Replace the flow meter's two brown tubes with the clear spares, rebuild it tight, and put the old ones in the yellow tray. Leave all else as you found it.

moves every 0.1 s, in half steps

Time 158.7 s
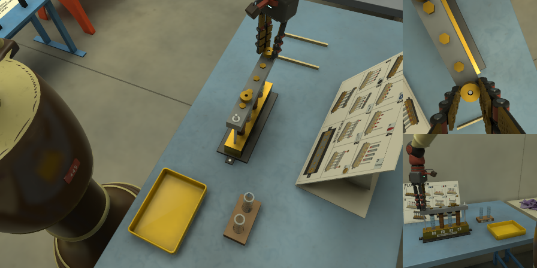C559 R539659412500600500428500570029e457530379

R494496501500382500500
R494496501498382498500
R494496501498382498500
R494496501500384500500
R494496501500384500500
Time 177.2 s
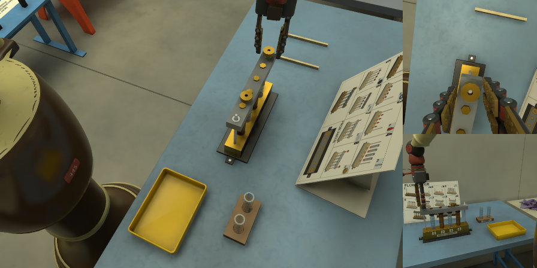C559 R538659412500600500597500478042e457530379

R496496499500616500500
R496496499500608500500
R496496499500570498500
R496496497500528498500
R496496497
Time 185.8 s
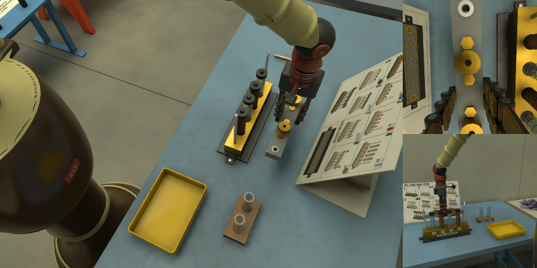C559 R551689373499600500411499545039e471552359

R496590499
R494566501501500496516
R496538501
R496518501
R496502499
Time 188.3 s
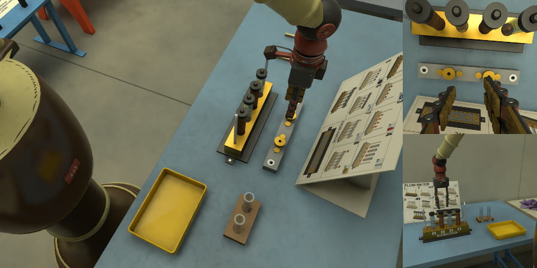C559 R551672373500600500542500591046e467539359

R493448503500608500500
R488456512502608502500
R481464517502608502500
R473476526500608500500
R468484533500608500500
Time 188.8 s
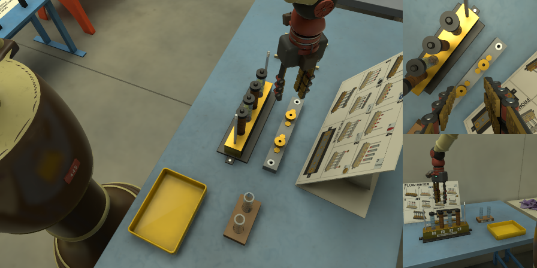C559 R548663377500600500597500526046e463532361

R463490536500608500500
R459492537502602500500
R444496539502570500500
R432502541500536500500
R430514538500512500500
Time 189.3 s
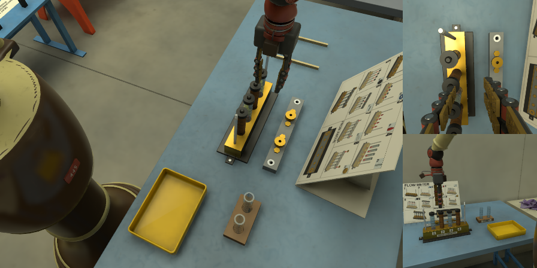C559 R534663388501600500589499455046e457525366

R438530530500502500477
R463538516
R487536504
R498522498
hold
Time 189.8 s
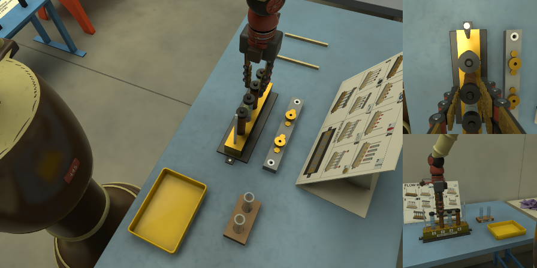C559 R528672391500600500589500455031e456528369

hold
hold
R496494499500500500491
hold
hold
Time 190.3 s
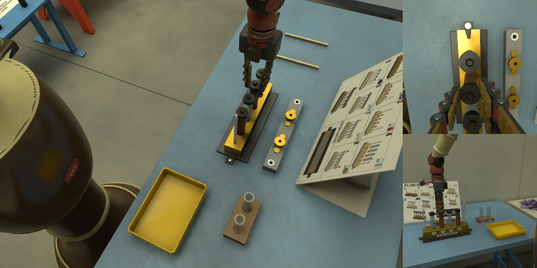C559 R528672391500600500589500455030e456527369

hold
hold
R496482499
R492468501
R472460507
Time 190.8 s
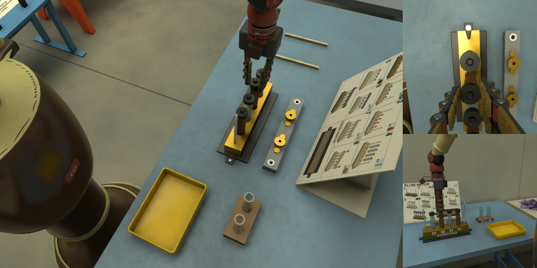C559 R527668392500600500589500455029e455525369

R446464517
R418480526
R405504532
R416542528
R440574520
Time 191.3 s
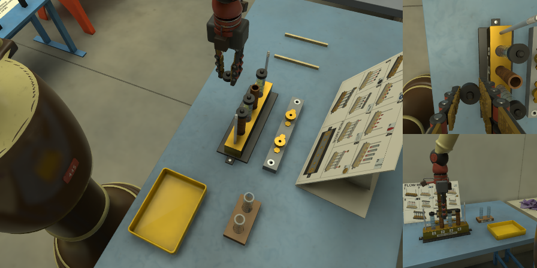C559 R509668398501600499589499455029e446518374

R468598509
R489606502
R498606498
R496600497
R496580497
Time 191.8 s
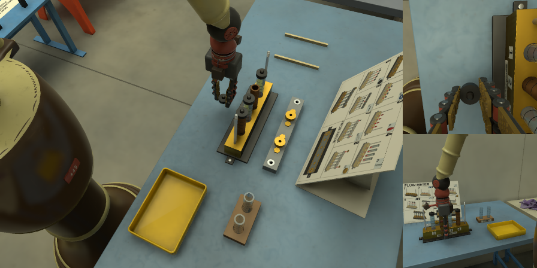C559 R506698400499600499589501455029e454536378

R496558499503500496515
R498536498
R496520497
R498506498
R498500500
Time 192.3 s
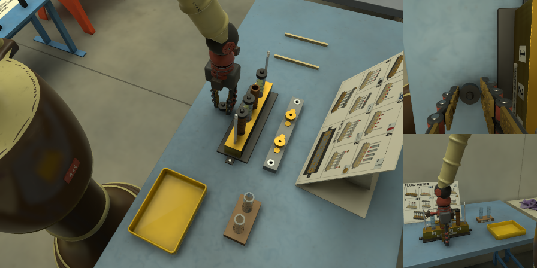C559 R506706400500600500589500455038e457544379

hold
hold
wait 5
R500496498
hold
R498496500
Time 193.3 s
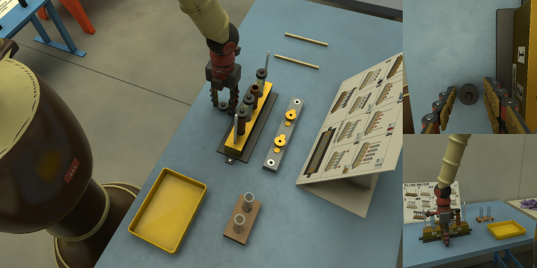C559 R506706400500600500589500455045e457545379

hold
R496492499
R498472498
R498444498500500500503
R498414500500500500503
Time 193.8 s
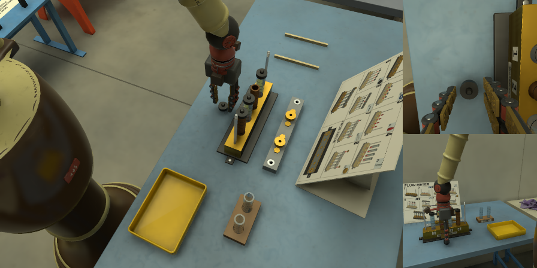C559 R506699400500600500589500455045e456540379

R496396499500500500503
R496386499500500500503
R501384496500500502503
R518390491500500502503
R541404485500500502496
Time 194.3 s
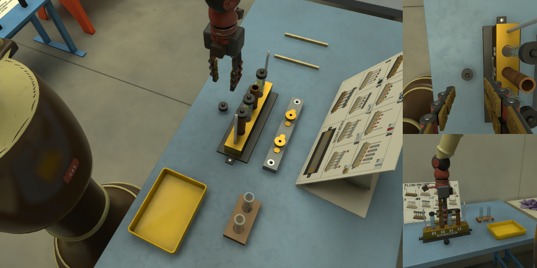C559 R508671399501600501589500455048e447520374

R568436473
R589470465
R587510467
R570536472498500500505
R535552484
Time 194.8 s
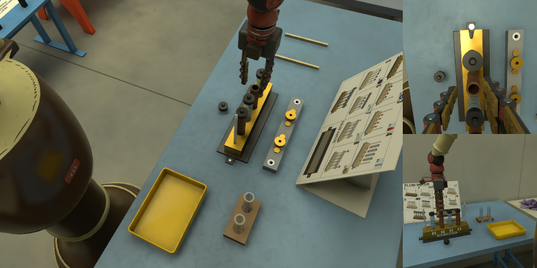C559 R527669392498600500589501455042e455526369

R509554494501500496476
R494546499
R494536499
R496518499
R498506500
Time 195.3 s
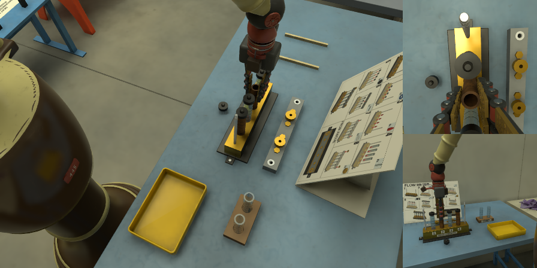C559 R528680391500600501589500455024e459533370

hold
R498504498500500500493
R498500498
R496476497
R492448501
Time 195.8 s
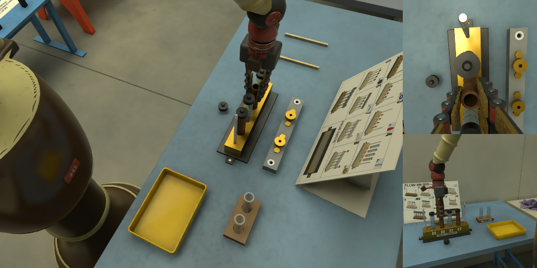C559 R528678391500600501589501455023e459533370

R469436513
R441448524
R415472534
R405488534
R401502507509500497500
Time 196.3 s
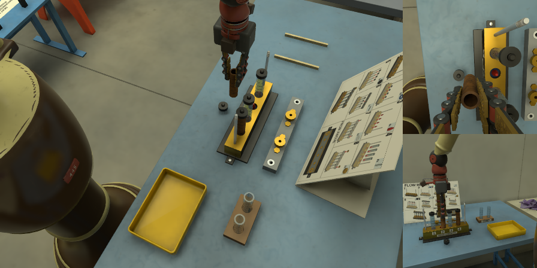C559 R511669398501600501590499455023e448520373

R411504474517500493500
R428504436524500490500
R443504419526500490500
R453508410526500490500
R456508413524500488500
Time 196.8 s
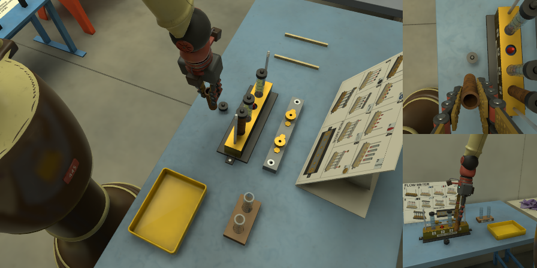C559 R495672382510597522589501455023e438512358

R455508413525500486500
R449506412525500486500
R445508407527500486500
R446510403527500486500
R446512401527500486500e470536417
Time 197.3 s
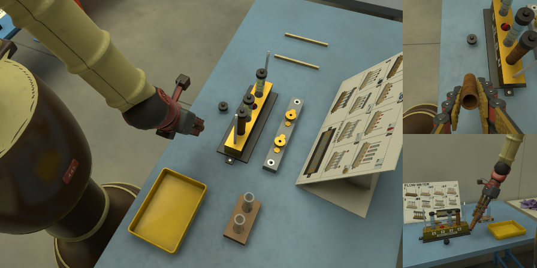C559 R482674358522587544589500455023e419521337

R446512401527500486500e495528412
R446512403527500486500
R446510403527498486500
R444510403527498486500
R442510402528498489500
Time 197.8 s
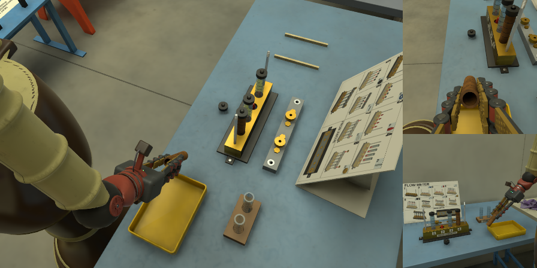C559 R468677334533569564589499455023e415530313

R444514405528500489500
R449522412526500488500e498568384
R458532430520498489500
R475542459511498496500
R490540486
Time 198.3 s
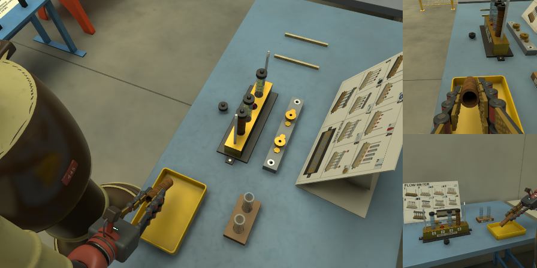C559 R459684316538553576589500455023e413547288

R495522503
hold
hold
hold
R500498500
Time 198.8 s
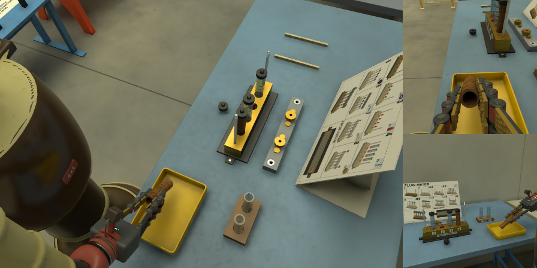C559 R458687316537554575589500455023e413549287

hold
R501500504
hold
R499498504
hold
hold
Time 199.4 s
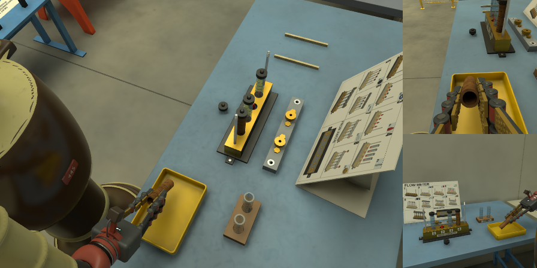C559 R459687316537554575590500455023e414549287

R499516504
R499532508
R498542510500502500500
R499538506498504500515
R497528506
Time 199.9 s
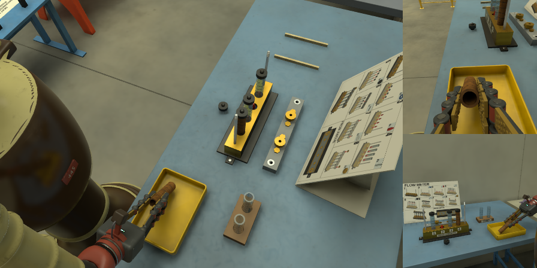C559 R459695317538554575589501455023e415556286

R497516504
R500506502500500500500
R500502502
hold
hold
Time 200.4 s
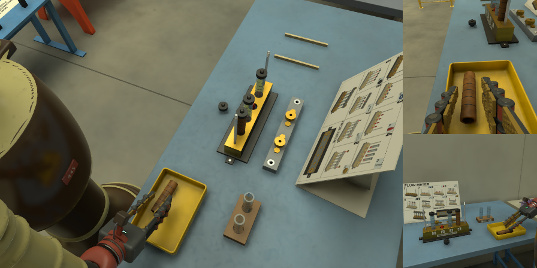C559 R459698318538554575589501455038e416559285

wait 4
R498496502
hold
hold
hold
R500474502491500503500
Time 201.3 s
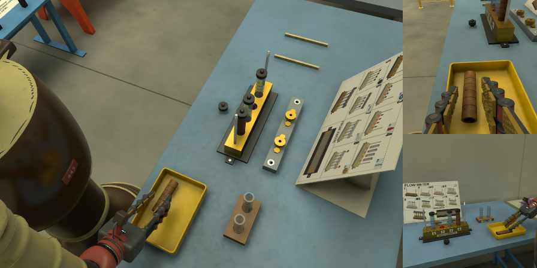C559 R459697318538554575589501455038e416559285

R502450502483500507508
R518428501474500512500
R534422502471500515500
R553418499469498517500
R563424499469498517500
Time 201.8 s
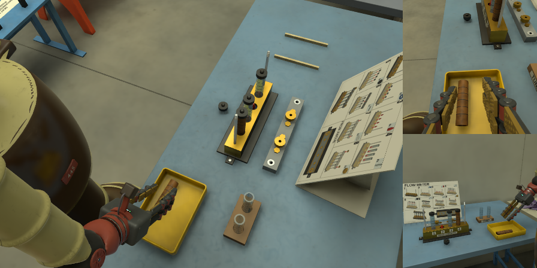C559 R465681317531573561589500454045e416533300

R571434498469498515500
R573444499469500515500
R578458497469500515500
R584470497467500514500
R590486498469498517500e564488540
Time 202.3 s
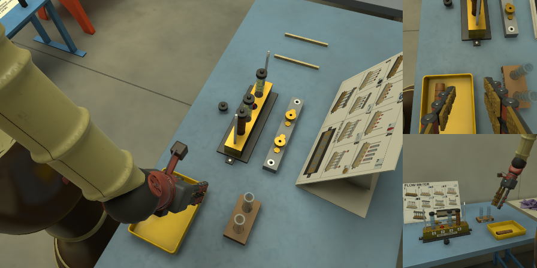C559 R485669316519591537589500455046e424516315

R594494496469500517500
R596500497467500514500
R594500496467500514500
R592502496467500514500
R582506494469500513500
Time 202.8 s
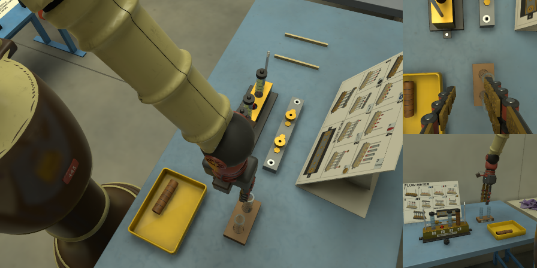C559 R510670315504599510590501456046e443518324

R553520497478500508500
R523528498
R499522496
hold
hold
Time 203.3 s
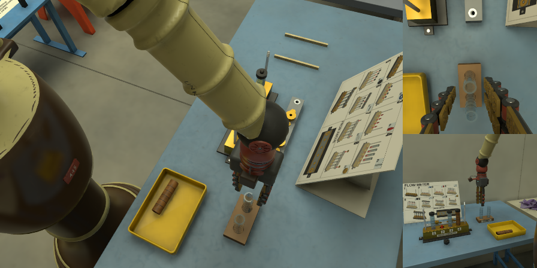C559 R518675315500600500590500456046e450525327

hold
hold
hold
R498498498
R497496495
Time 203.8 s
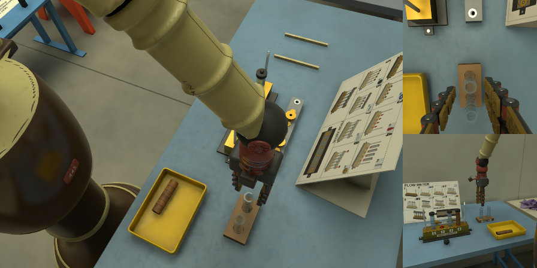C559 R518675315500600500590500456046e450525327

hold
R496496497
hold
hold
R498514500
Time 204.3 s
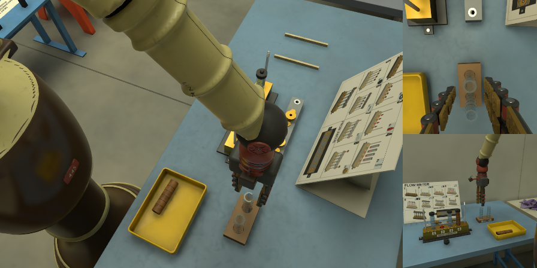C559 R518675315500600500590500456046e450525327

R496534497500502500500
R494556497
R496562497500500500472
R496556499
R498540500
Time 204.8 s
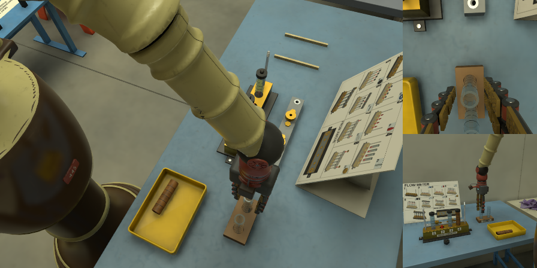C559 R518689314499600500589501455044e455535326

R496520499
hold
hold
hold
hold
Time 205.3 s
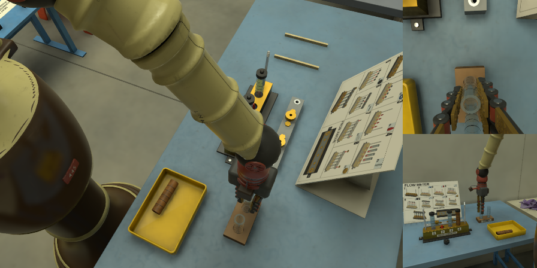C559 R517691314500600500589500455024e456537326

hold
R498470500500500500493
R498442500500500500504
R500416500
R497408504
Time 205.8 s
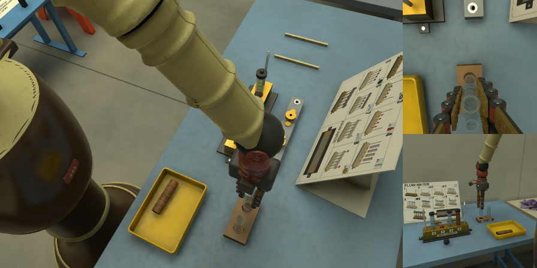C559 R518682315500600500589500455023e453530327

R507404519
R517410540
R531434564
R540460582
R542484593
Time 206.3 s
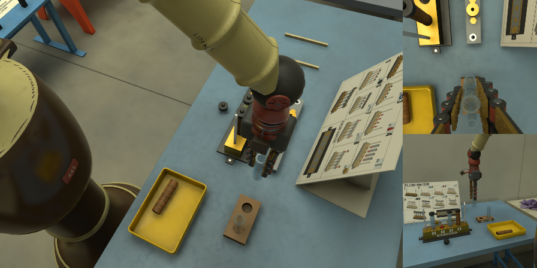C559 R524664327500600500589500455023e449520334

R544492593
R542494593
R542492593
R542494593
R542494593
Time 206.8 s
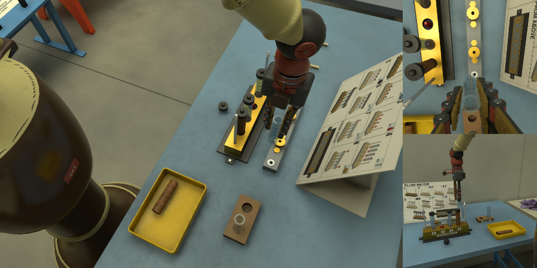C559 R537663353499600499589500455023e455525347

R544494593
R542494595
R534494595
R518494595
R479494586
